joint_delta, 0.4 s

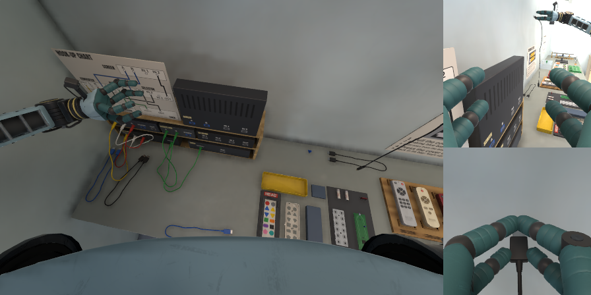R joints -14 56 54 80 125 -60 27, 472 -605 1400, 95 32 4, 32 -95 -1, 0, tips 19 -4 130, 19 6 130, -19 17 131, -19 -13 131. L joints 77 69 -109 80 -164 -76 -34, 484 241 1246, 15 -98 9, -99 -15 1, 59, tips 19 38 131, 19 -38 131, -19 -38 131, -19 38 131. Torso joints 933. Base. Head 0 60. Camera 119 -1 1615, 49 0 -87, 0 -100 0

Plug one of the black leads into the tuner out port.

R501506502497501495505500t500514493i500478487m500475488r500524487 L500500500500500500500501t500500500i500500500m500500500r500500500 B500500500
